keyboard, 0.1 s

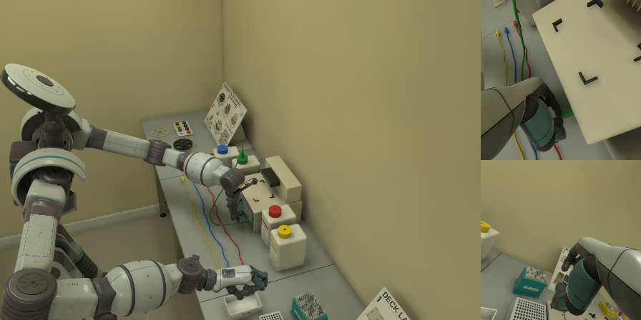R 49 1156 919, 54 84 5, 84 -54 6, 16, tips 24 32 133, 26 84 135, 9 54 93. L 2 1346 1450, 27 84 -47, 36 -55 -76, 0, tips 23 -47 132, 28 -67 135, 9 -54 84. Base. Camera 1394, 0 56 83, 100 0 0

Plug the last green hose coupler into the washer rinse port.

L> d1 w1 middle 0 0 -2
